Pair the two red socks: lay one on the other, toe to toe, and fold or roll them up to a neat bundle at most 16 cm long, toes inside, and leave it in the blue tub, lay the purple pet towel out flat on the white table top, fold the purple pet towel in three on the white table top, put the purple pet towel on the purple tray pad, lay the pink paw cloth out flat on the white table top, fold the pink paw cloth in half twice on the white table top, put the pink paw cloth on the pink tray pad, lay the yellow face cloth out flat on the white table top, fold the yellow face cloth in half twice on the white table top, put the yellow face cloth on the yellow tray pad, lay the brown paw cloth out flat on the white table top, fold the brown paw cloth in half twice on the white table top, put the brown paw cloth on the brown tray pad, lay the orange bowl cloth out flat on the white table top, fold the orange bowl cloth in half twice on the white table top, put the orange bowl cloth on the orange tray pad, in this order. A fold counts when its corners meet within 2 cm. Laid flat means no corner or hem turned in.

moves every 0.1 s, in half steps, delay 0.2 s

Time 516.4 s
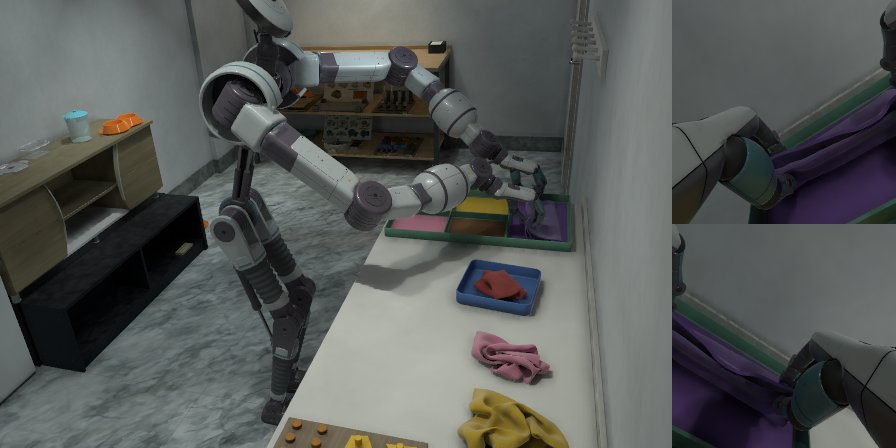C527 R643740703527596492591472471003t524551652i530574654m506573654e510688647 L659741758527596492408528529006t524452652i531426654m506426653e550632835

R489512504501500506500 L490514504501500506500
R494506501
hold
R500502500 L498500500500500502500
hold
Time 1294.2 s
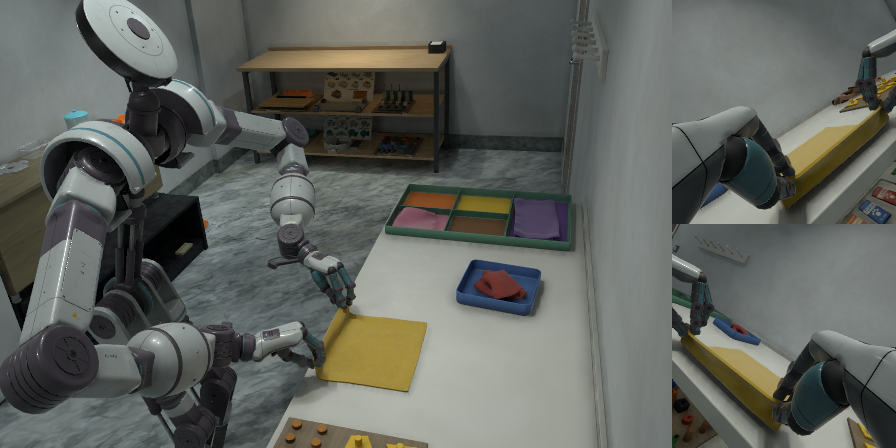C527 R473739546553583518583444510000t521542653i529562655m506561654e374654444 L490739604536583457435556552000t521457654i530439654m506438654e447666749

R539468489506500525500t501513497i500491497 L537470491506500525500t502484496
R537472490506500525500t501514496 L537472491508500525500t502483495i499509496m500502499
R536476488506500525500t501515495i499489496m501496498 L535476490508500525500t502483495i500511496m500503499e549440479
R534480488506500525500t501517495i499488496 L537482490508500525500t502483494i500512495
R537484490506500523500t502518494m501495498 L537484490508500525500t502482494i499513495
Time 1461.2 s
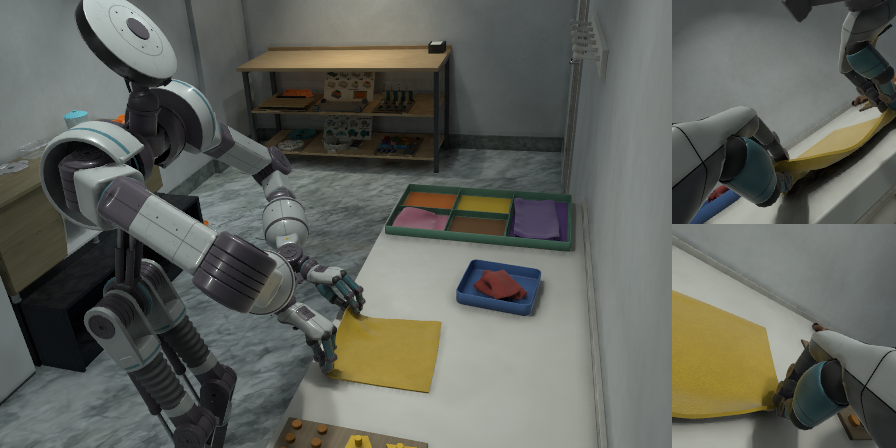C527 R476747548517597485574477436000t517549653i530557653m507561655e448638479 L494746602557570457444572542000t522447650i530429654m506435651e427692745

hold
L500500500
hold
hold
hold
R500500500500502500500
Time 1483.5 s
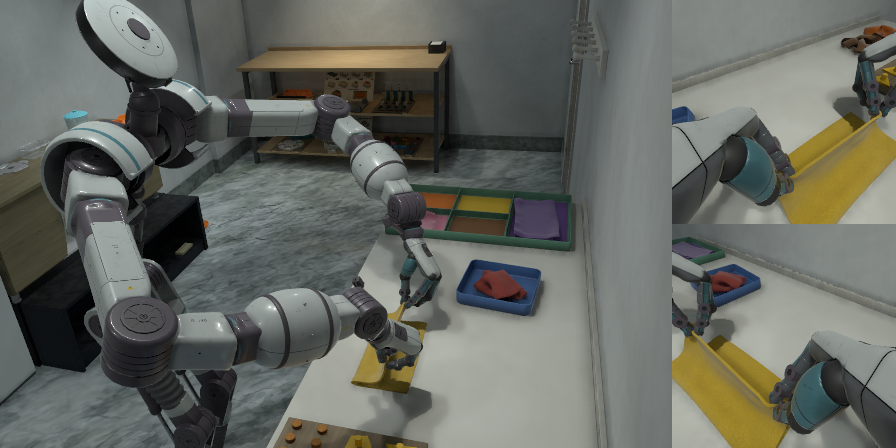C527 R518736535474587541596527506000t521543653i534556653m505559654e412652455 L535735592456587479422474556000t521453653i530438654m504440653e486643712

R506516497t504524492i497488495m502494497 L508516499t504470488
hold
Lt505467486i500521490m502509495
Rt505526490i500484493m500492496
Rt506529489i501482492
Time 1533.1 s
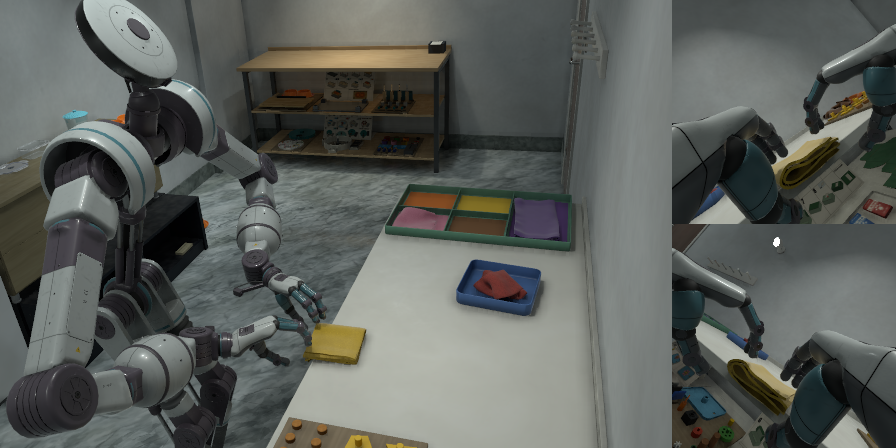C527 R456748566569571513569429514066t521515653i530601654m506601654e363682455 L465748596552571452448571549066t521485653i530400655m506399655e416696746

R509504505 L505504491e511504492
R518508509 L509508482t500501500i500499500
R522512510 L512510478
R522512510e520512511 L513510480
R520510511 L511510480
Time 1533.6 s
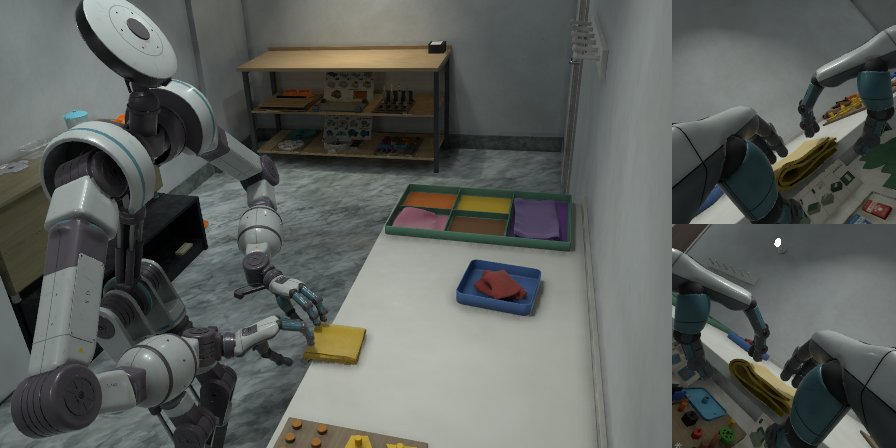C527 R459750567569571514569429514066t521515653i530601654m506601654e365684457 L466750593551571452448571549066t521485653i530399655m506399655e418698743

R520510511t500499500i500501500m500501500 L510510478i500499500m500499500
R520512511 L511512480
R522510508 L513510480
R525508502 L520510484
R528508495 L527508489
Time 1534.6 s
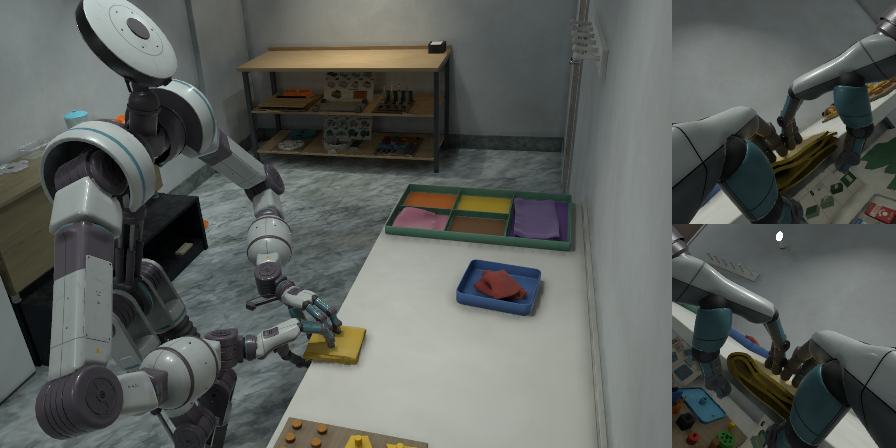C527 R471753569569571513569429514068t521514653i530602654m506602654e372688460 L475753585552571452448571549067t521486653i530398655m506398655e423703736

R498486500t500502500i500498500e505492495 L500486502t500498500i500502500m500502500
R498484500t500503500 L498486502t500497500m500501500
R498486500t500509500i500495500m500498500 L498486502t501491500i500506500m500503500
R498486498t500503500i500497500 L498486502t500498500i500503500m500503500
R498486498t500504500i500497500 L498488502t500496500i500504500
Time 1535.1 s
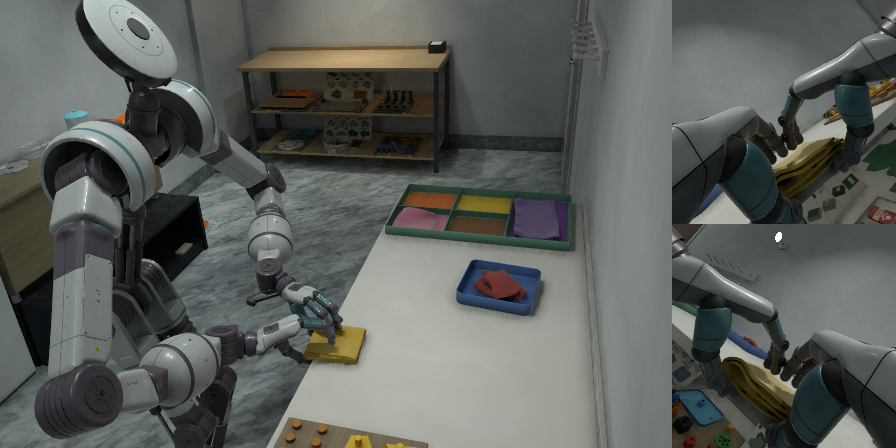C527 R471749568569571513569429514062t521518653i530599654m506601654e372686459 L475749585551571452448571549062t522482653i530401655m506400655e424702737

R500488498t501512499i500491500m500495500 L498488502t500487498i500509499m500506499
R500490498t500502500i500498500m500498500 L500490502t500498500i500503500m500503500
R502492498t500502500i500496500m500496500 L502492502t500499500i500503500m500505500
R502494498t499499500i500498500m500496500 L504492501t500499500i500502500m500502500
R504494497t500502500i500496500 L504494501t500501500i500501500m500501500
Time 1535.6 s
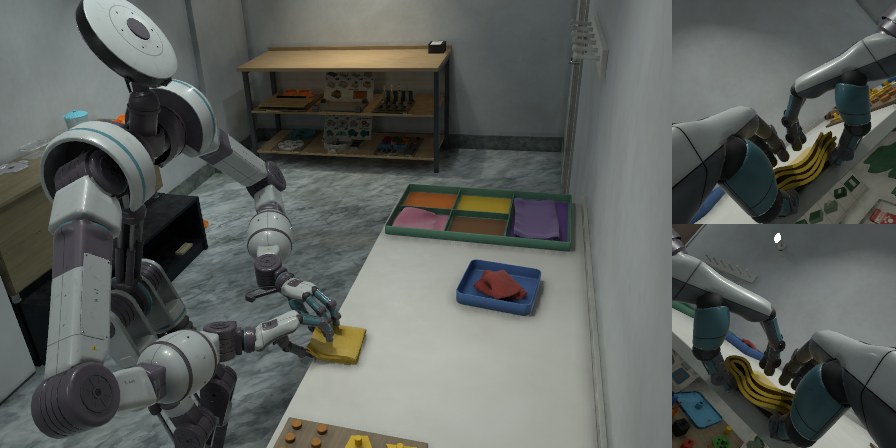C527 R471746568569571513570429514050t522525653i530593654m506596654e372685458 L475746586551571452448571549048t522475653i530408654m506406654e424701738

R503496495t500503500i500496500m500495500 L506496501t500497500i500503500m500503500
Rt500499500i500496500 Lt499497500i500504500m500505500
R502498498t499499500i500496500m500495500 L504498501t500495500i500506500m500506500
R502500498i500496500m500493500 L502500502t500497500i500504500m500505500
R499502496i500495500m500495500 L501502504t500496500i500505500m500506500
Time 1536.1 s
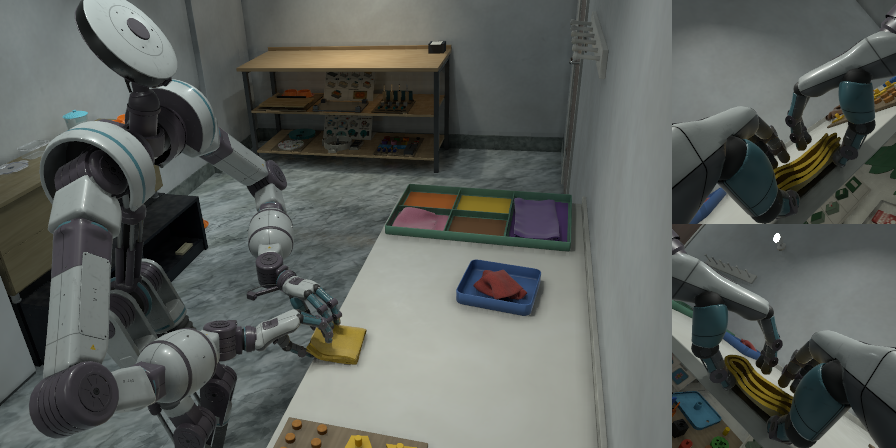C527 R471745567569571514570429514044t523524653i530587654m506590654e371684457 L476745586552571452448571549039t521472653i530413654m506411654e424700738

R497504496m500494500 L497504505t500494500i500504500
R496504499i500495500m500495500 L497504505t500491500i500505500m500506500
R496506499i500496500m500493500 L496504503t500490500i500504500m500505500
R494506499i500495500 L496506503t500491500i500505500m500506500
R494506499i500493500m500494500 L496506503t500492500i500507500m500505500
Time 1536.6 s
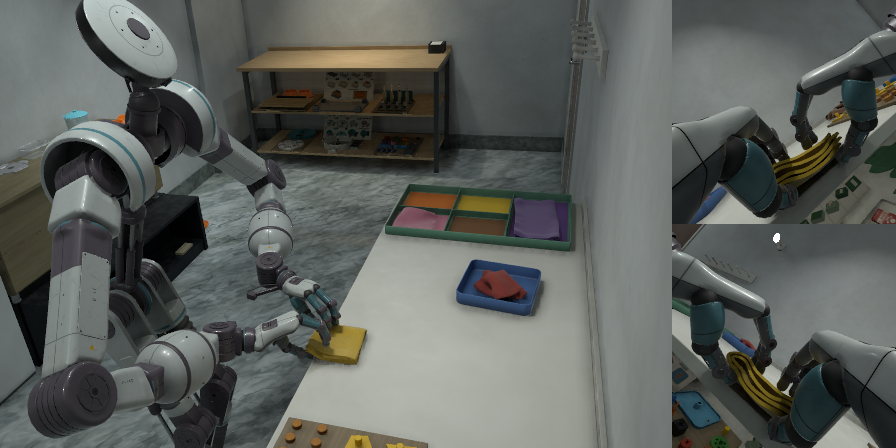C527 R470746567569571513569429514037t522523653i530580654m506580654e371684457 L476746587552571452448571549022t522462653i530420654m506420654e424700739

R494506499i500496500 L497506505t500497500i500504500m500505500e502496502
R496506499i500496500m500496500 L495504505t500497500i500505500m500505500
R496504499i500496500m500496500 L496504503t500496500i500506500m500505500
Ri500496500m500496500 Lm500506500
Ri500495500m500496500 Lt500494499i500507499m500506499
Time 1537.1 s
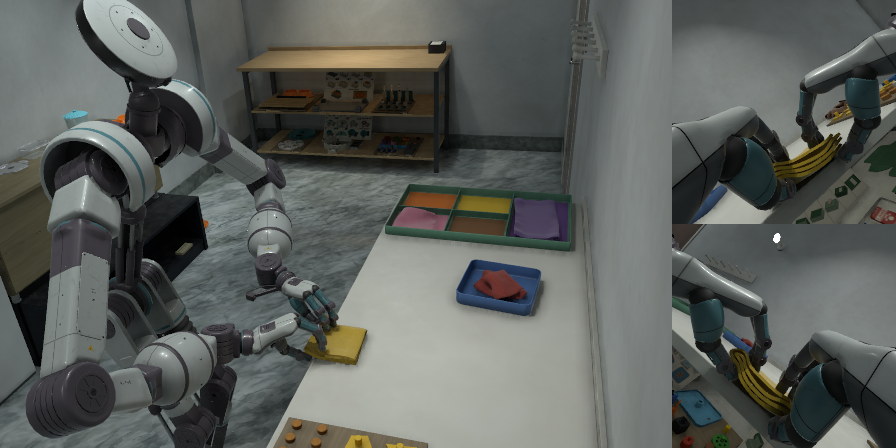C527 R469747566569571514569429514029t522524653i530573655m506573654e370684457 L475747588552571452448571549012t522458654i530425655m506426655e423700739

Ri500495500m500496500 Lt500498499i500508499m500507499
Ri500495500m500496500 Li500503499m500507499
Ri500495500m500496500 Lm500507499
Ri500494500m500495500 Lm500508499
Ri500494499m500495500 Lt500494499i499503499m501503499
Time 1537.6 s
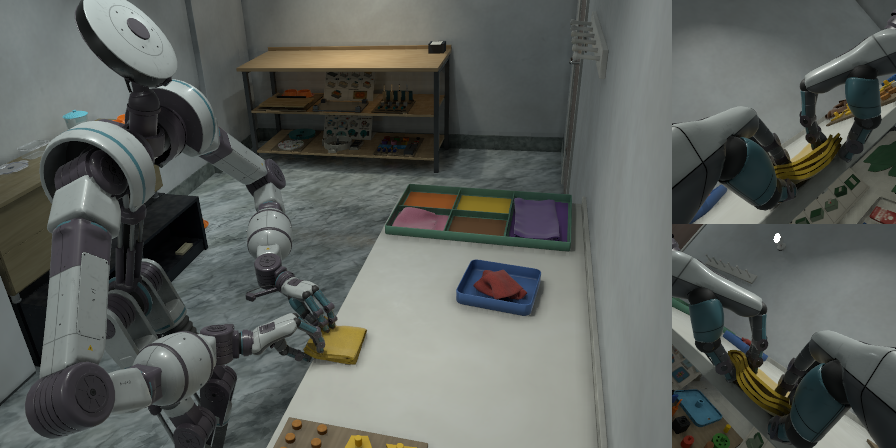C527 R469747566569571514569429514023t522523653i530566655m506567654e370684457 L475748588552571452448571549010t522461654i530428655m505432656e423700739

Rm500495500 Lt501482495i499511496m501506496
Rt500513499i500494498m500498499 Lt502470490i499519493m501510494
Rt501525496i499487495m501495497 Lt503464486i499523491m501513493
Rt502535491i498479491m501491495 L500500502
Rt503532490i498478490m501489495
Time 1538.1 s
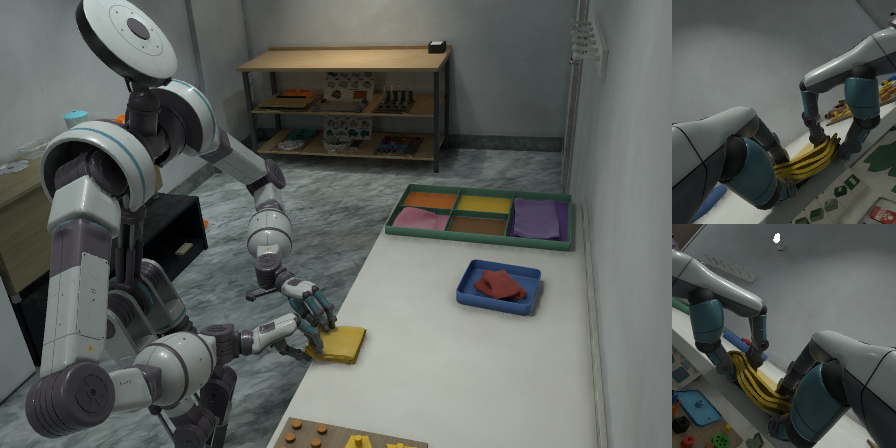C527 R469747566569571514569429514011t522531653i530562655m506562654e370684457 L475748588552571452448571549007t521458654i529430655m505432656e423700739

Rt503528491i498479490
Ri497481491 Lt504465486i501522491m501514493
R500500498500500500500t502529491m500489495 L502498500
R502492498 L502490500
R506482497t502528492i497481492m501490495 L506478499
R509472494t502526492i497483492m502492495e508484490 L512470500
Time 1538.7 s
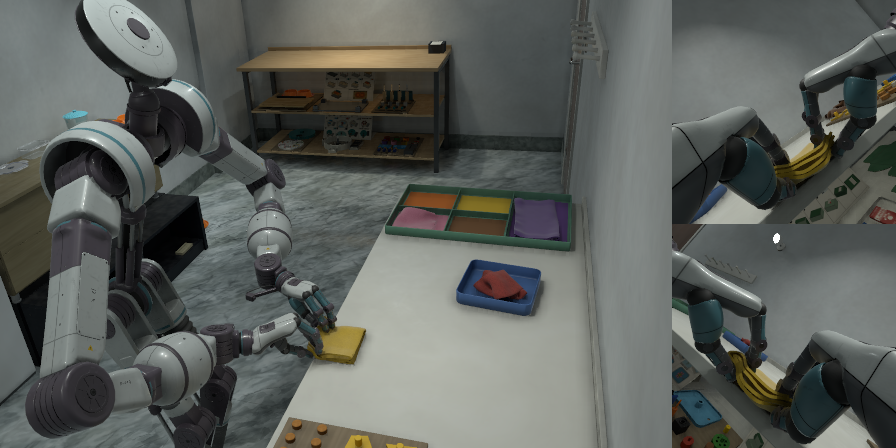C527 R469747566570571514569429513006t522535652i532561655m505561654e370684457 L475747588551571452448571549006t522458654i530431655m506432656e423700739

R513464494t502527492i497482492 L516464499
R519460493t502529491i499482492m502491495 L520460499
R521458490t502530491i499481492 L522458498e523482502
R521458490t502531490m502490495 L522458496
R521458490i499479490 L522458496
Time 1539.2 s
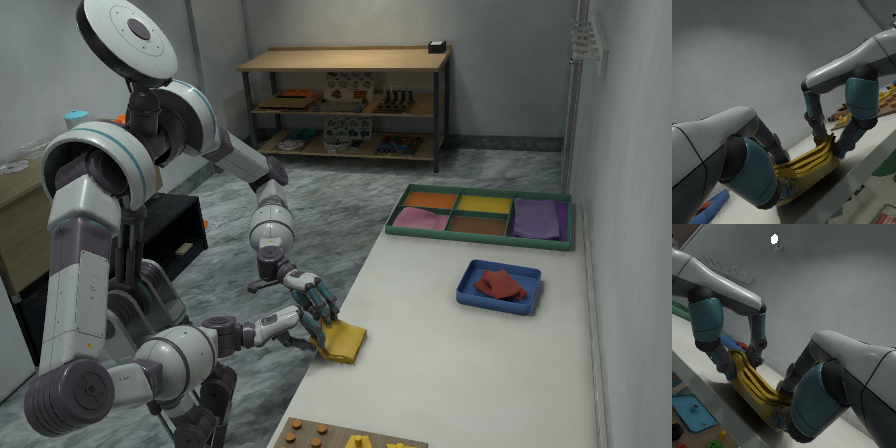C527 R472739565569571514569429514006t522535653i530561654m506561655e371680454 L478739587551571452448571549006t522458654i530431655m506432656e427697740

R519458493t503532489i500478490m500489494 L522458496
R519456493e510478490 L522458496e524482500
R519456493 L522458496
R521456492 L522458496
R519458493t502532489 L519458495
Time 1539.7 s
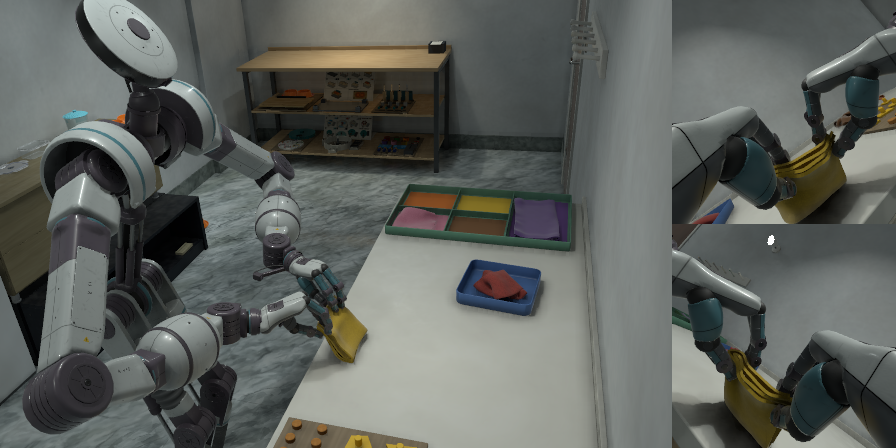C527 R477728564569571514569429514005t523536653i531562655m505561655e373675452 L484728586552571452448571549006t522458654i530431655m506432656e433693740

R517456493 L519458495e526482497
R517458493 L520458497
R517456495 L518456497
R517456495e513476492 L516456497
R515456493 L516456497
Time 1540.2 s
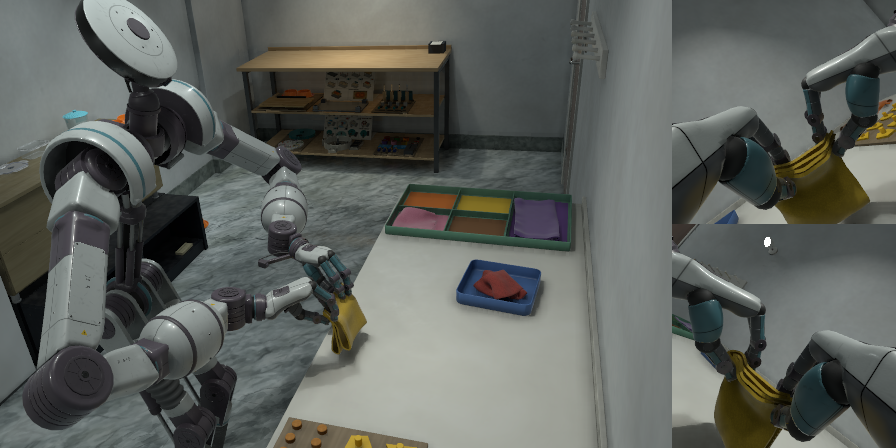C527 R482717562569571514569429514005t523536653i530562655m505561655e375670450 L489717585551571452448571549006t522458654i530431655m506432656e439689739

R513460496 L513460496e524480498
R511466496 L511464496
R510470496 L508470499
R506478497 L506480499
L502492502
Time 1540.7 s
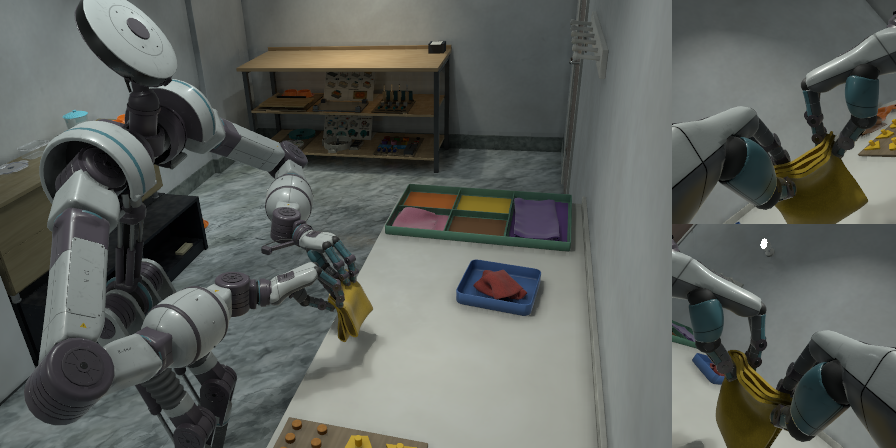C527 R486706561569571514569429514005t523536653i530562655m505561655e378665448 L492707583551571452448571549006t522458654i530431655m506432656e445684738

L500496502
hold
hold
L500500500
hold
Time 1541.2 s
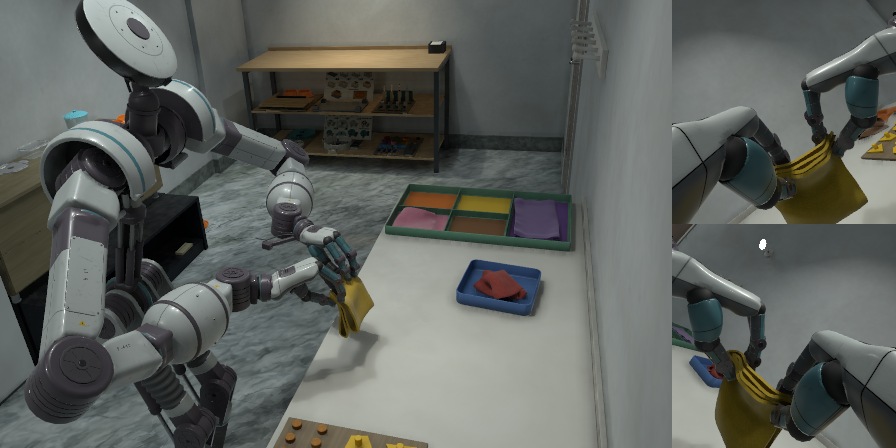C527 R486705561569571514569429514005t523536653i530562655m505561655e378665448 L492705583551571452448570549006t522458654i530431655m506432656e445684739

hold
hold
hold
B500502500
B500504500
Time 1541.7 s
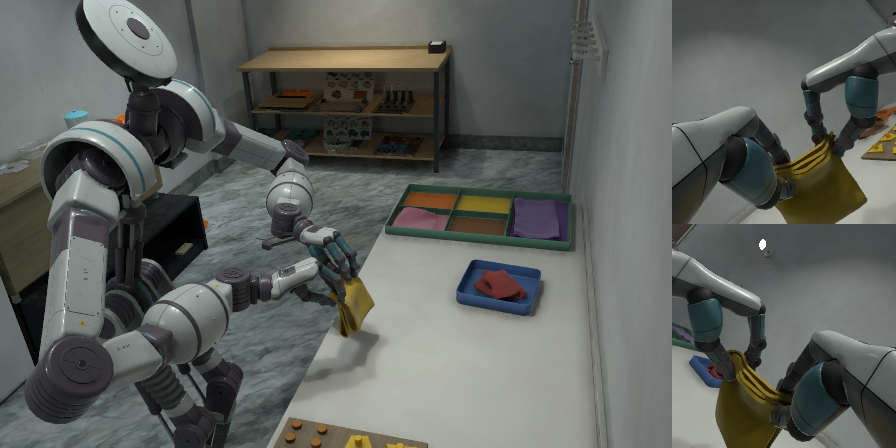C527 R486705561569571514569429514005t523536653i530562655m505561655e378665448 L492705583551571452448571549006t522458654i530431655m506432656e445684738

B500507500
B501510500
B501512500
B501515500
B501517500
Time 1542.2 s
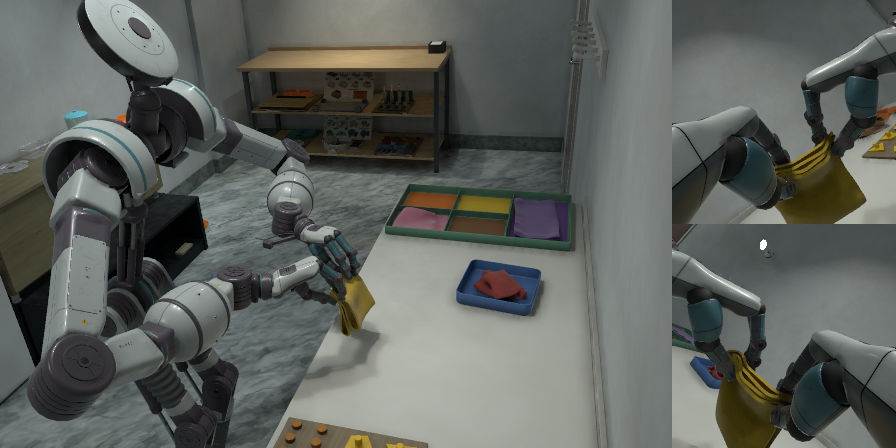C527 R487705564570571514569429513005t523536653i530562655m505561655e379665452 L493705586552571452448571549006t522458654i530431655m506432656e446684742

B501520500
B501522500
B501524500
B502526501
B502529501
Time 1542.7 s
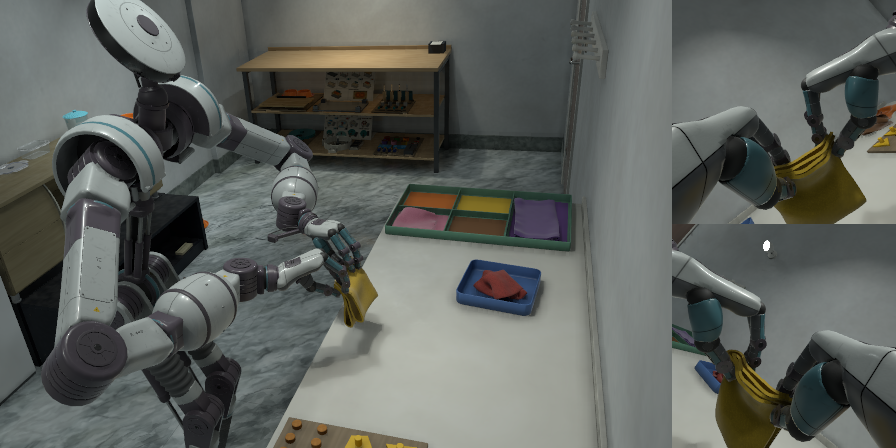C527 R490705574569571514569429513005t523536653i530562655m505561655e381665462 L496705596552571452448571549006t522458654i530431655m506432656e449684753

B502531500
B501532500
B502533500
B502535500
B502537500
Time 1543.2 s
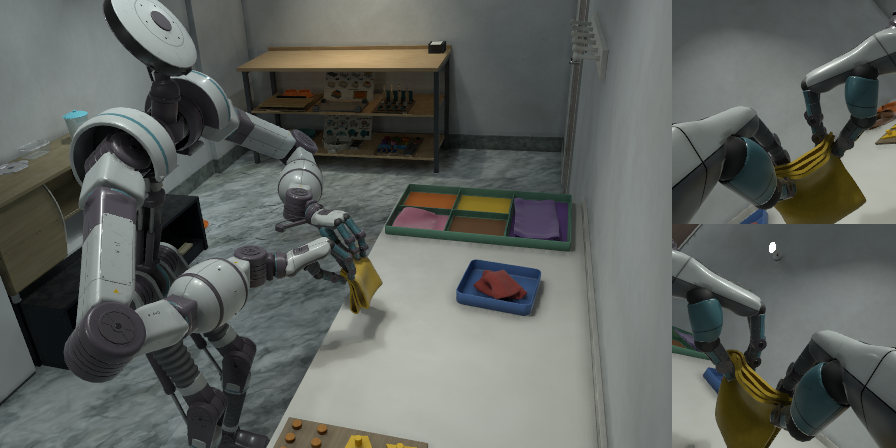C527 R494705589569571514569429514005t523536653i530562655m505561655e386665478 L500705612552571452448571548006t522458654i530431655m506432656e452684769

B502538500
B502539501
B502540501
B502540500
B502541500
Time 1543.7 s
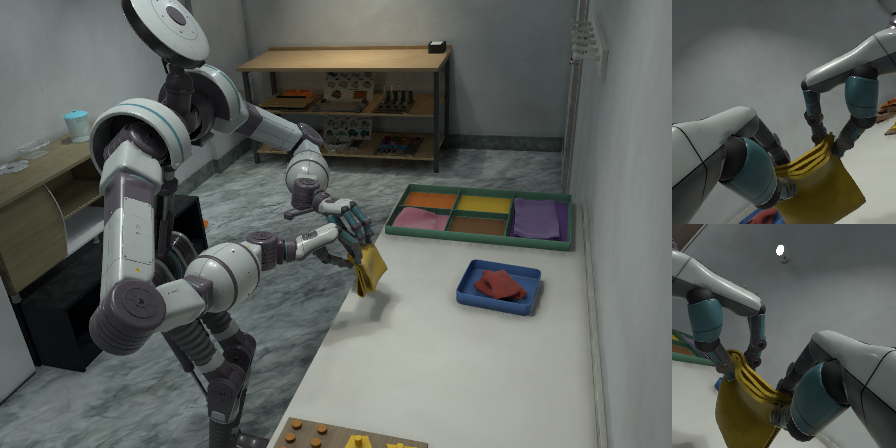C527 R499705609569571514569429514005t523536653i530562655m505561655e391665498 L505705631552571452448571548006t522458654i530431655m506432656e457684788

B502541500
B503542500
B503542500
B502541501
B502541501
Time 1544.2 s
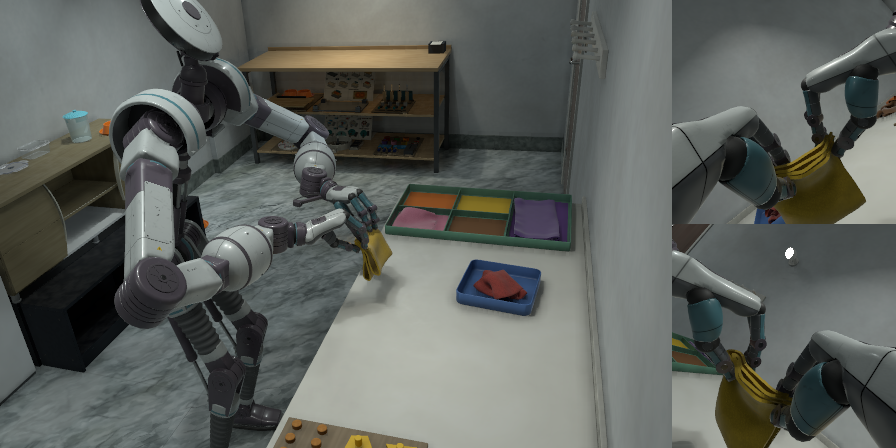C527 R504705630569571514569429514005t523536653i530562655m505561655e396665519 L510705652552571452448571548006t522458654i530431655m506432656e463684809

B502540500
B502540500
B502539500
B502538500
B502537500
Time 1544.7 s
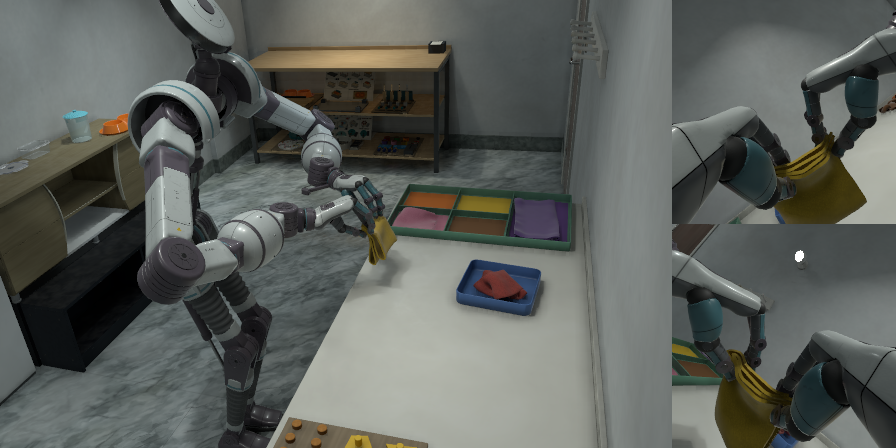C527 R509705649569571514569429514005t523536653i530562655m505561655e400665536 L515705671552571452448571548006t522458654i530431655m506432656e466684826

B502535501
B502534501
B502532500
B502531500
B502529500
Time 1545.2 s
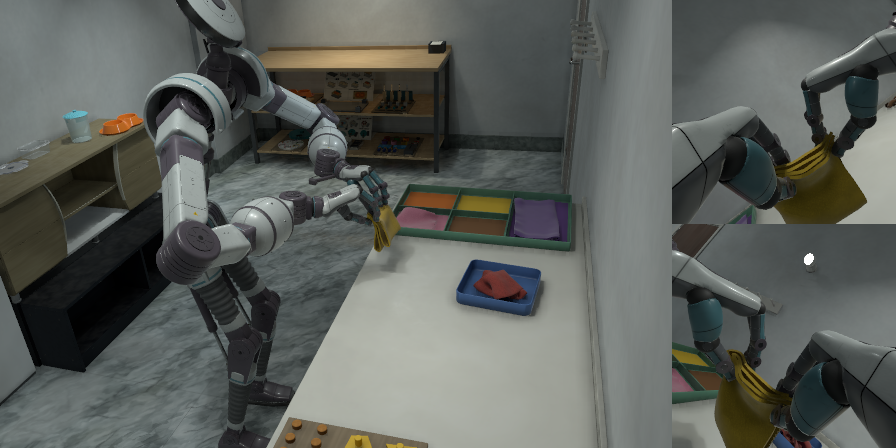C527 R514705669569571514569429514005t523536653i530562655m505561655e406665557 L520705692552571452448571548006t522458654i530431655m506432656e472684848

B502526500
B501524500
B501522500
B501520500
B501517500
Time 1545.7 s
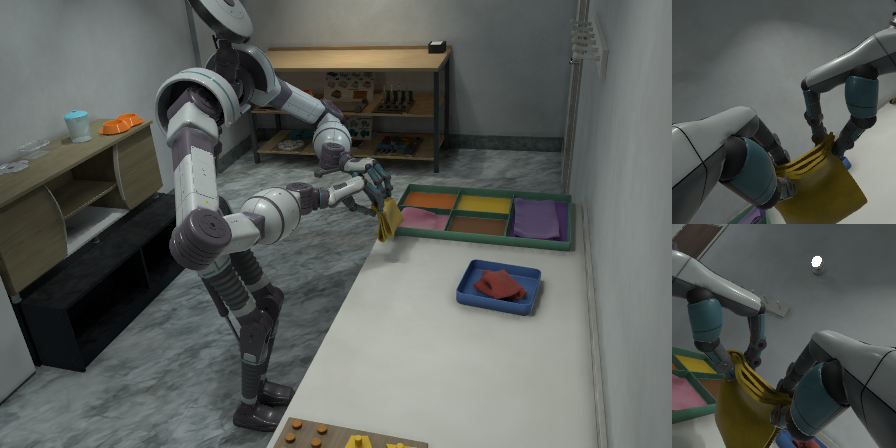C527 R517705683569571514569429514005t523536653i530562655m505561655e410665571 L523705705552571452448571548006t522458654i530431655m506432656e475684861

B501515500
B501513500
B500510500
B500507500
B500504500
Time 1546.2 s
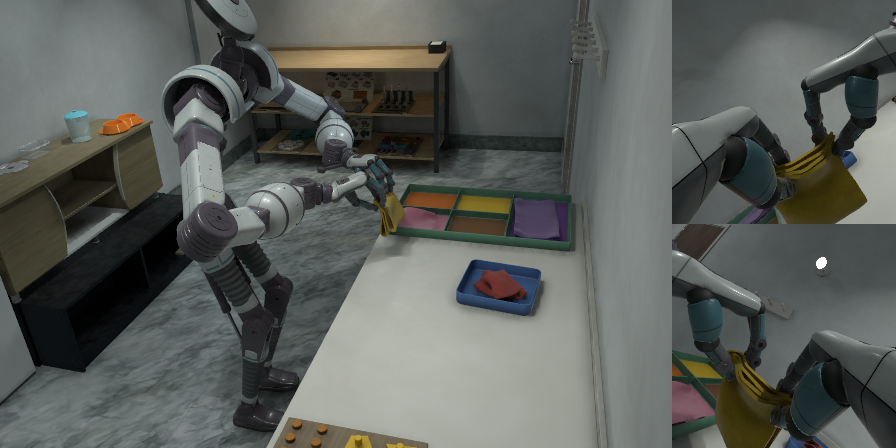C527 R519705691569571514569429514005t523536653i530562655m505561655e411665578 L525705713552571452448571548006t522458654i530431655m506432656e477684869

hold
hold
hold
hold
hold
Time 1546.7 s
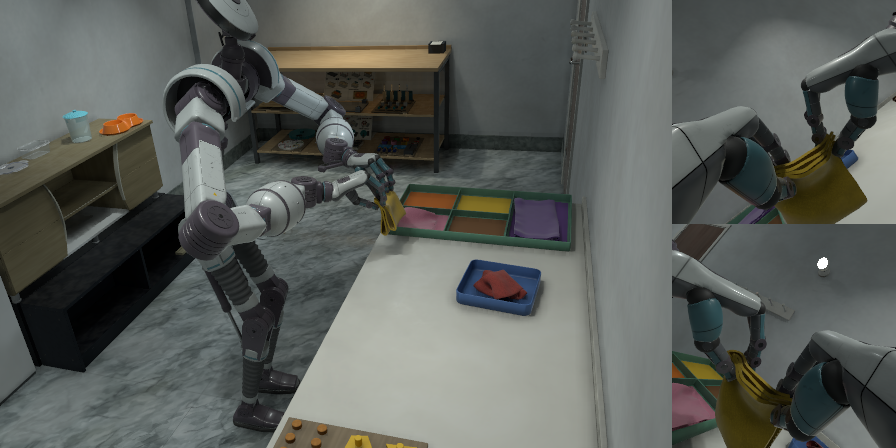C527 R520705692569571514569429514005t523536653i530562655m505561655e412665579 L525705715552571452448571548006t522458654i530431655m506432656e477684870

hold
R500500500 L500500500
R505500503 L505500503
R513500516 L513500516
R525500530 L525498530
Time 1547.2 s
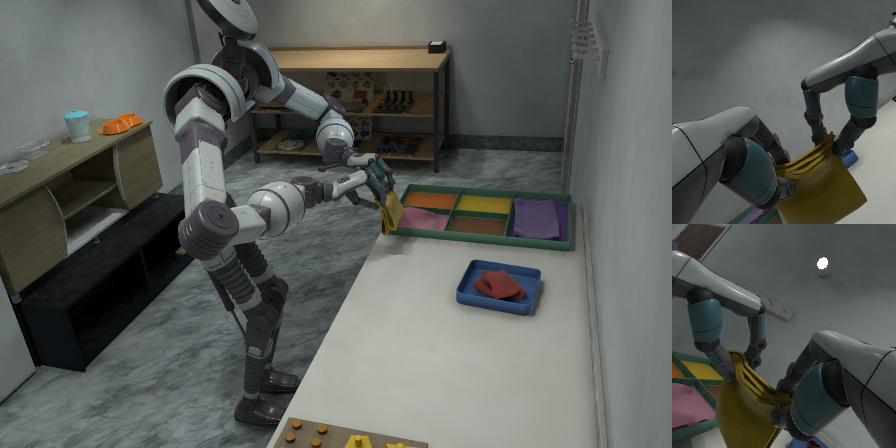C527 R520705692569571514569429514005t523536653i530562655m505561655e412665579 L526705715552571452448571548006t522458654i530431655m506432656e477684870

R538500544500502500500 L538500546500502500500
R547500553e569542539 L550500554
R553500560 L559500559e485450543
R557498561500502500500 L561498561
R559498559 L563496560500502500500
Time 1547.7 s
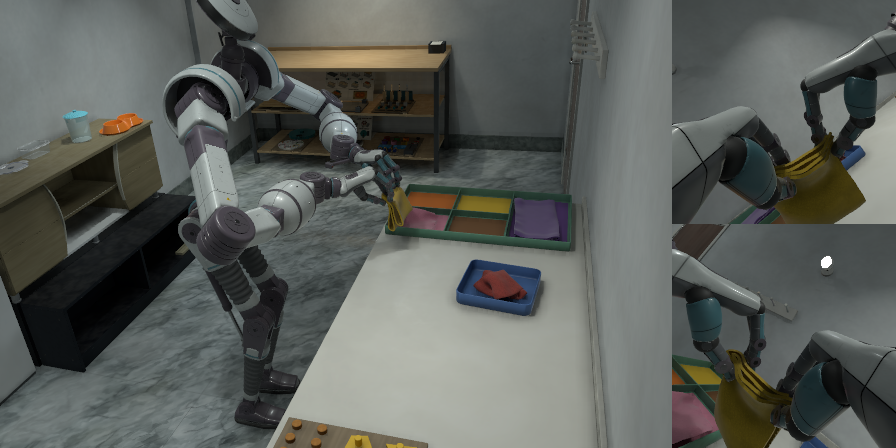C527 R529705703569571514569429513005t523536653i530562655m505561655e427675587 L534705725551571452448571549006t522458654i530431655m506432656e474675879

R558502557e574534552 L561500559
R562500556500502500500 L562496556500502500500
R564500554 L564498556
R565498550e566516554 L566498554500502500500e491474518
R565498548500502500500 L563500550
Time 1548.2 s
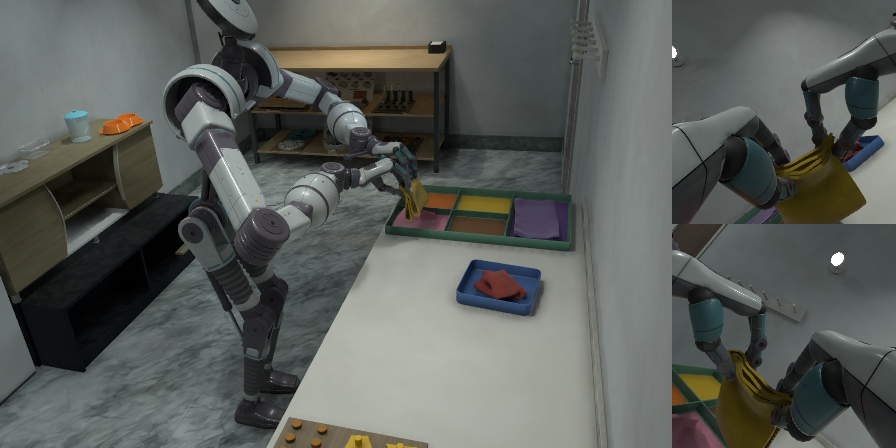C527 R545705718569571513570430512005t522536653i530562655m505561655e445683602 L551704740551571451449570550006t522458654i530431655m506432656e470666887

R565500546 L567498548
R566502544498502500500e555506551 L567500546500502500500
R568500541 L568498543
R568498539500502498500e551500548 L570498541
R567502535 L569500539
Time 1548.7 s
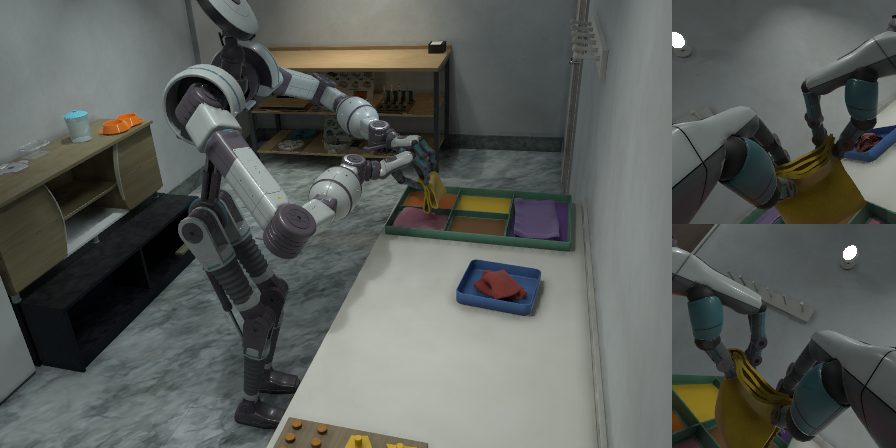C527 R560705729569571511570430511005t522536653i530562655m505561655e458686613 L566704751550571450450570550006t522458654i530431655m506432656e469663888

R568500533500502500500 L571500537500502498500
R570498531e542496546 L571500535
R570502529 L570502533
R573502526e540490544 L574500530
R577504523 L578502527
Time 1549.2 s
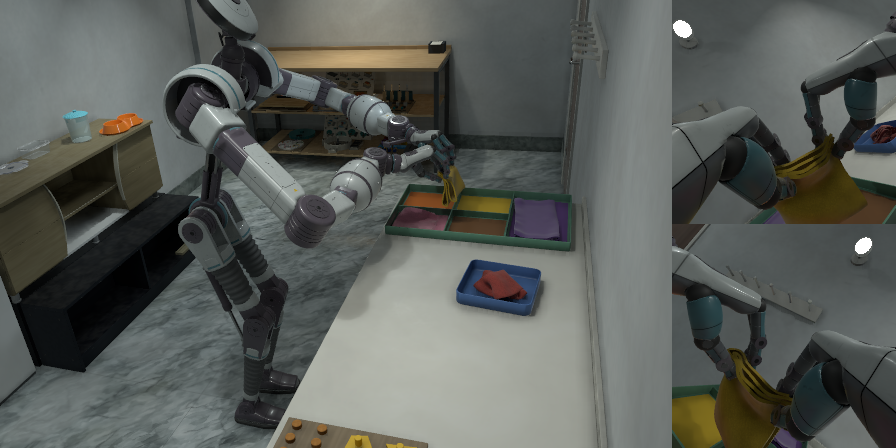C527 R580705740569571510571430510005t522536653i530562655m505561655e472686629 L586704762549571449451571551006t522458654i530431655m506432656e472666885

R581504523e540488546 L579502523
R583506521 L581504523
R582506519e537486549 L583504521e536518461
R582508517 L582506519
R581508513e533484551 L582506515
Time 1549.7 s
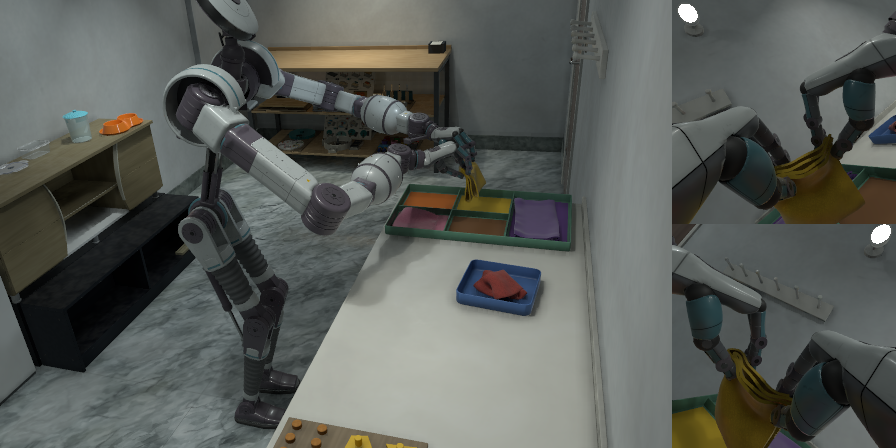C527 R601706747569571510571430510005t522536653i530562655m505561655e483683642 L607705769549571449451571551006t522458654i530431655m506432656e481670877

R579510511 L579508513
R577512509e529486552 L575512512
R570518508 L571518510
R562528506 L562528508
R551536502 L552534505
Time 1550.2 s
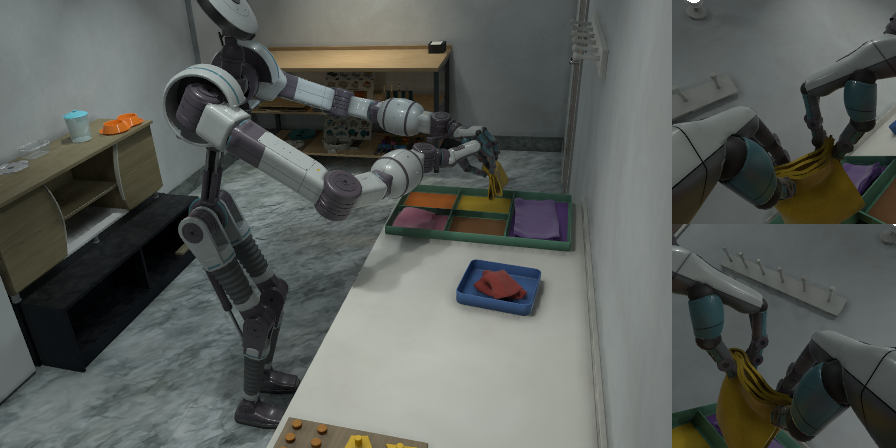C527 R622708751569571510571430510005t522536653i530562655m505561655e491679656 L628708773549571449451571551006t522458654i530431655m506432656e492674863

R538536500e508506537 L539536504
R524528500 L527522502
R512514498 L512510502
L502502502
hold
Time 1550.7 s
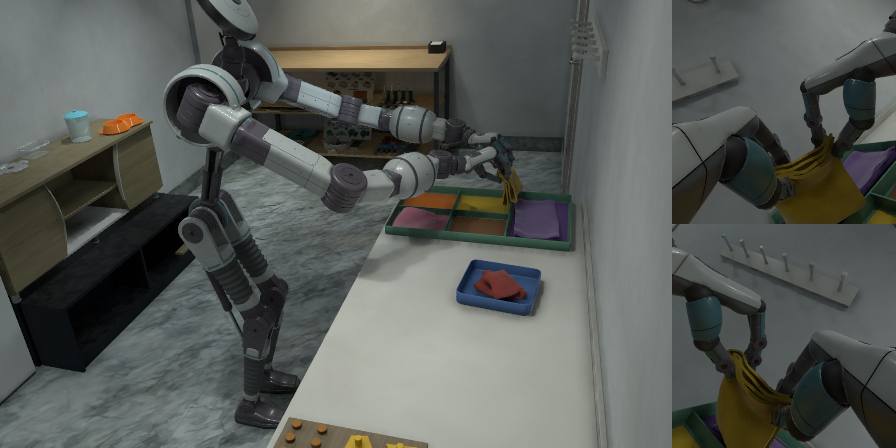C527 R633716752569571510571430510005t522536653i530562655m505561655e493680665 L639715773549571449451571551006t522458654i530431655m506432656e497678853

L498500500
hold
hold
hold
R499500496
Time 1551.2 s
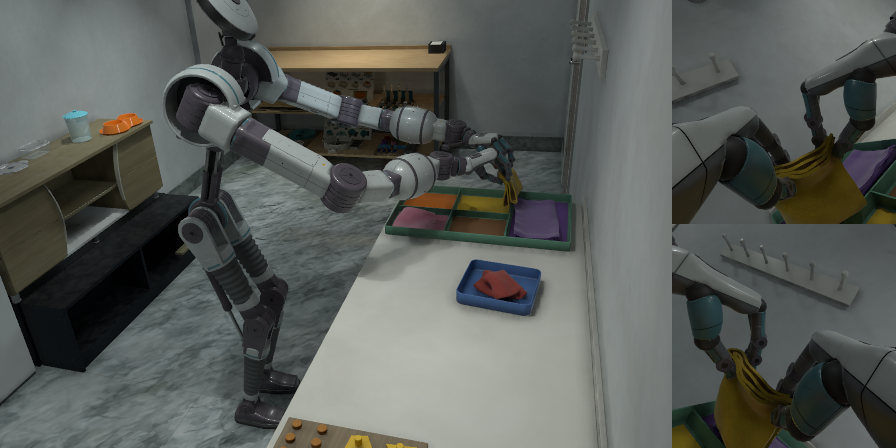C527 R633716751570571510570430510005t522536653i530562655m505561655e493680665 L639715774550571449451571551006t522458654i530431655m506432656e497678853

hold
hold
hold
hold
hold
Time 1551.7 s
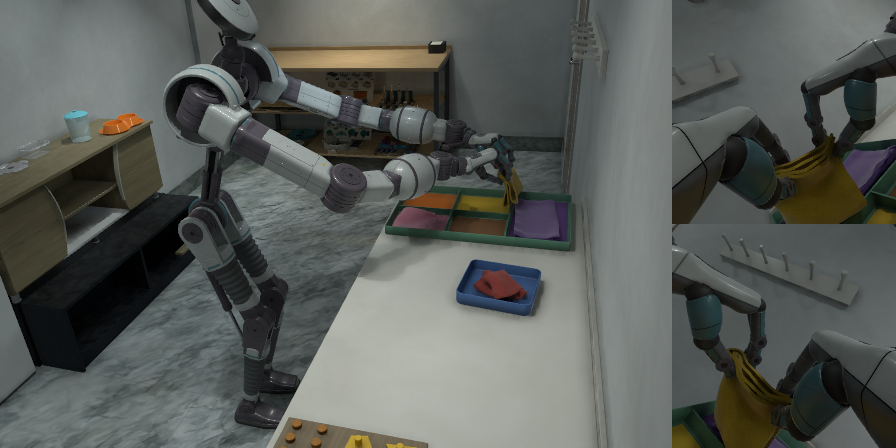C527 R633716751570571510570430510005t522536653i530562655m505561655e493680665 L639715773550571449451571551006t522458654i530431655m506432656e497678853

R502506498 L502504500
R501512496 L502510498
R501520492 L501518496
R501524492 L501522496
R499526494e495508505 L500526498
R496526499 L496528501
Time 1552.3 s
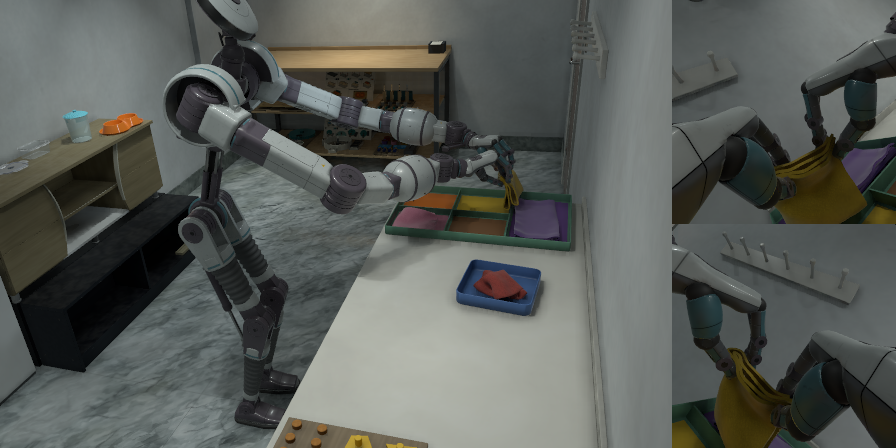C527 R633719750570571510570430510005t522536653i530562655m505561655e492682666 L639718773549571449451571551006t522458654i530431655m506432656e497680851

R490526502 L490526504
R485528505 L485526507
R483520505 L481520509
R479514506 L479516510
R475514506e492510491 L477514510
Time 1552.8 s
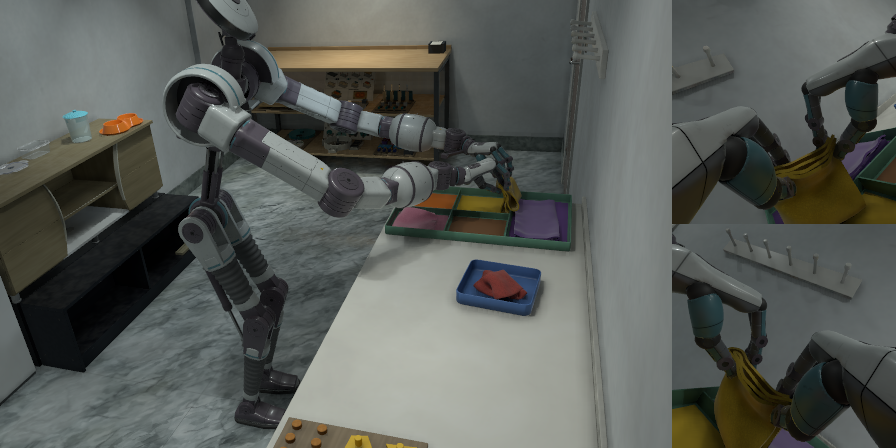C527 R631726751570571510570430510005t522536653i530562655m505561655e490686667 L637725773550571449451571551006t522458654i530431655m506432656e495684850

R473516509 L474514513
R475514508 L474514513
R475514508 L476514512
R475516508 L478516512
R477518508 L478516512
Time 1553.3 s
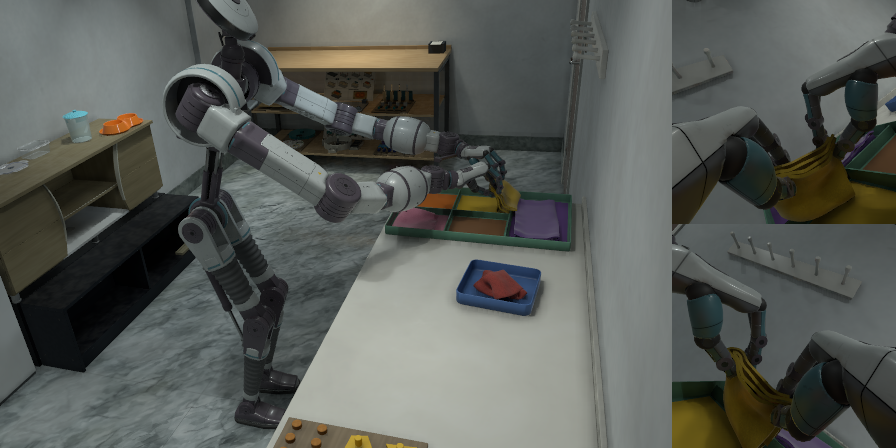C527 R625729753570571510570430510005t522536653i530562655m505561655e487689665 L631728775550571450451571551006t522458654i530431655m506432656e489687855

R477520508 L478518512
R479518508e493510495 L478518512
R477518508 L478516512
R477518508 L477518510
R477518508 L479516510
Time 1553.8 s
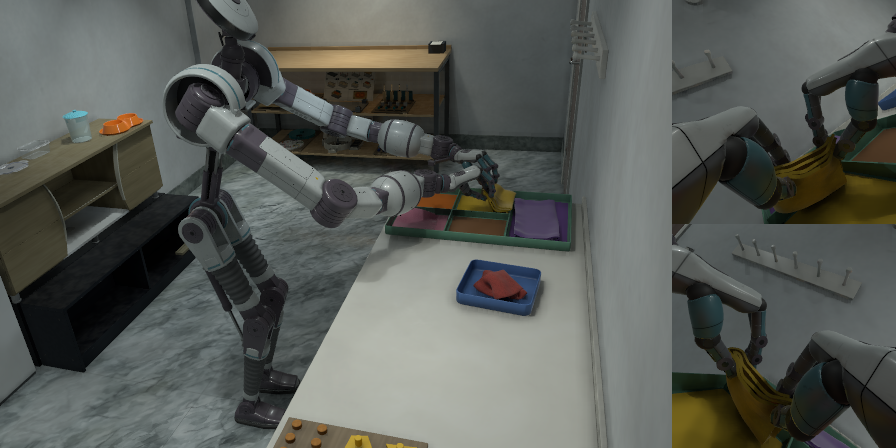C527 R619734756570571510570430510005t522536653i530562655m505561655e484693664 L625733778550571450451571551006t522458654i530431655m506432656e484689858

R477518508 L479518510
R479520508 L479518510
R479520506 L477520510
R479520508e492508499 L477520510
R479520508 L480520512
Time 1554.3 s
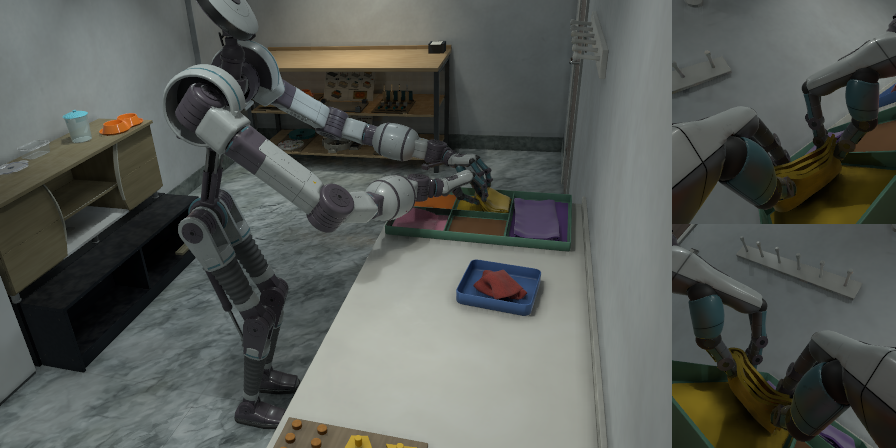C527 R613738758570571510570430510005t522536653i530562655m505561655e481697665 L619737780550571450451571551006t522458654i530431655m506432656e479692860

R481516507 L482518511
R481518507 L481518509e480514503
R485514505 L485514509
R489510504 L489510506
R494506501
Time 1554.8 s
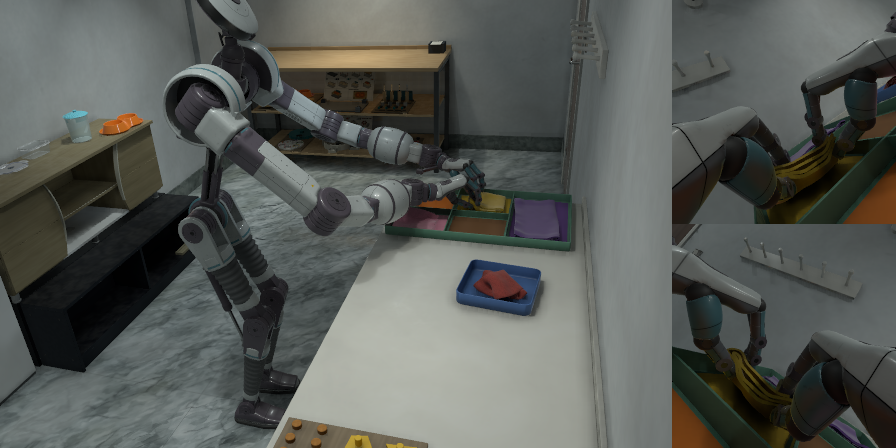C527 R608743760570571510570430510005t522536653i530562655m505561655e478699665 L614742782550571449451571551006t522458654i530431655m506432656e474695861

hold
L500500502
hold
Rt502531490i498478490
Rt501526492i498485493m501495495 Lt502472490i499516493m500510495
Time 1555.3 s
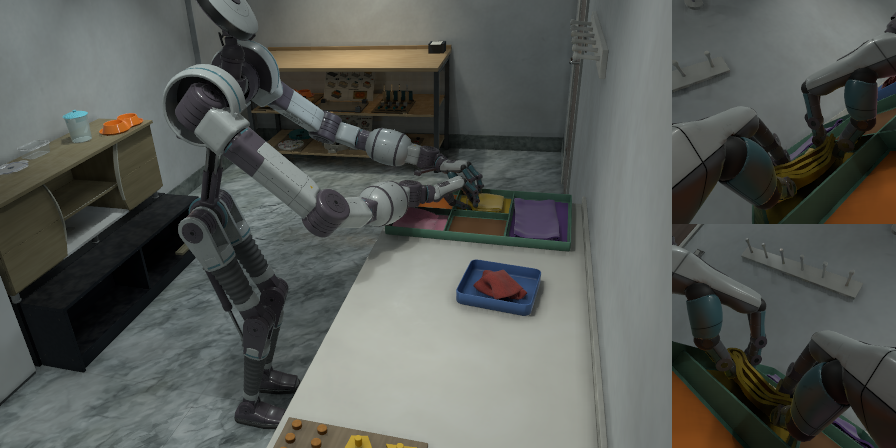C527 R607744760570571510570430510005t522536653i530562655m505561655e478700665 L613743782550571449451571551006t522458654i530431655m506432656e474696861

Rt500516497i499500498m501505498 Lt500487496i499505497m500501497
Rt499508500i501510501m501511500 Lt499497499i499497499m500496499
Rt500506501i502512501m501510500 Lt499498499i499497499m501495499
Ri501505498m500506499
Rt499504499m500503499 Lm500498499
